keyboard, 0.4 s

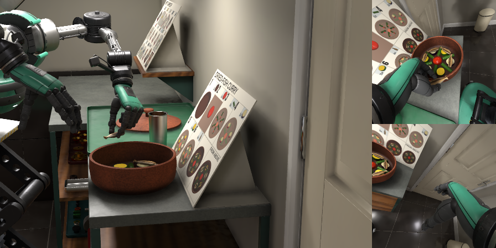R -288 335 1197, 1 100 0, 100 -1 -9, 96, tips 15 -12 123, 21 106 124, 4 106 125, -13 107 122, -28 104 102. L -199 472 1614, -33 93 -15, -69 -12 72, 8, tips 16 -29 125, 16 -60 126, 7 -44 67, -10 -42 60, -21 -40 54. Base. Camera 582, 0 27 96, 100 0 0

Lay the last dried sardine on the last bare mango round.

L> d16 f7 s56 i2 e4 j2 x8 thumb 0 -2 -1 index 1 3 -1 middle 0 0 -3 ring 0 -1 -2 little 0 0 -1
